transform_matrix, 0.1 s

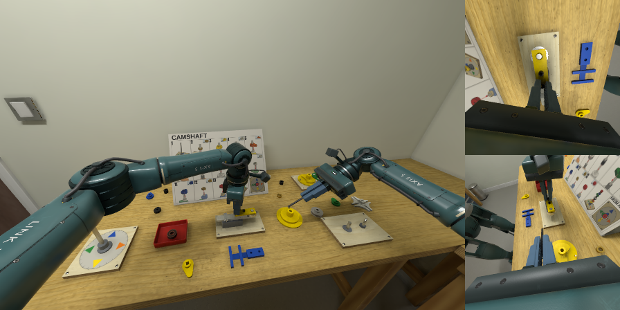R 500 -242 964, -12 81 -58, 99 14 -1, 4. L 509 -22 900, 0 0 -100, -98 20 0, 9. Base. Camera 121 -1 1311, 89 -1 -46, -1 -100 0
right matrix: -0.074 0.990 -0.118 0.500 0.571 0.139 0.809 -0.242 0.817 -0.008 -0.576 0.964; gripper: 0.004
left matrix: -0.201 -0.980 -0.005 0.509 -0.980 0.201 0.001 -0.022 0.000 0.005 -1.000 0.900; gripper: 0.009
base: 0.000 0.000 0.000

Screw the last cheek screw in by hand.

right gripper: 0.000
left matrix: -0.581 -0.814 -0.004 0.508 -0.814 0.581 0.002 -0.022 0.001 0.004 -1.000 0.901; gripper: 0.006
